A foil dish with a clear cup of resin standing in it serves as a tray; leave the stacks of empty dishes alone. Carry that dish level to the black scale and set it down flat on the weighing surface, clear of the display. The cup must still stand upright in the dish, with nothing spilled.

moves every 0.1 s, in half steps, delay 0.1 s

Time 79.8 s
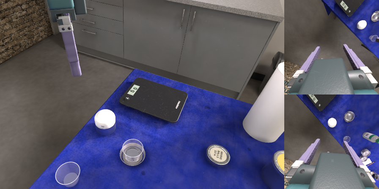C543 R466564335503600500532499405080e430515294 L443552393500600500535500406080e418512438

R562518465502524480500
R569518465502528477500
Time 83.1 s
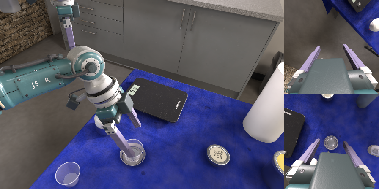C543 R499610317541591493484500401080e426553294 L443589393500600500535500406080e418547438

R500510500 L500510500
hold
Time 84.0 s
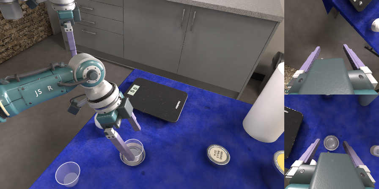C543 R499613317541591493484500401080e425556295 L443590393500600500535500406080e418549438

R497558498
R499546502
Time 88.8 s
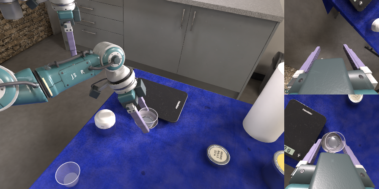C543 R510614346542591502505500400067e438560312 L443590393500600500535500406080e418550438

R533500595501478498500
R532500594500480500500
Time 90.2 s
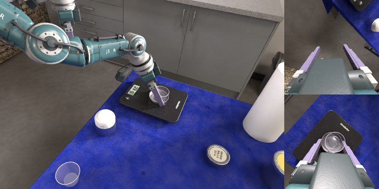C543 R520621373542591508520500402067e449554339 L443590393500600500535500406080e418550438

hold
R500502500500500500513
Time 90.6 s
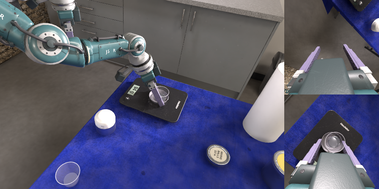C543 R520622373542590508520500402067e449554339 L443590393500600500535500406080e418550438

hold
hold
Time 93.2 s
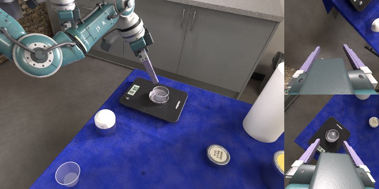C543 R511594372542591508520500402080e449555329 L443590393500600500535500406080e418550438

hold
hold
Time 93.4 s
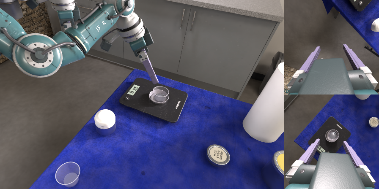C543 R511594372542591508520500402080e449555329 L443590393500600500535500406080e418550438

hold
hold
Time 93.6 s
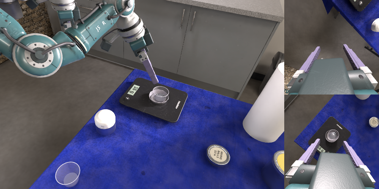C543 R511594372542591508520500402080e449555329 L443590393500600500535500406080e418550438

hold
hold
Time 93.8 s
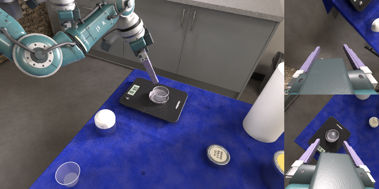C543 R511594372542591508520500402080e449555329 L443590393500600500535500406080e418550438

done
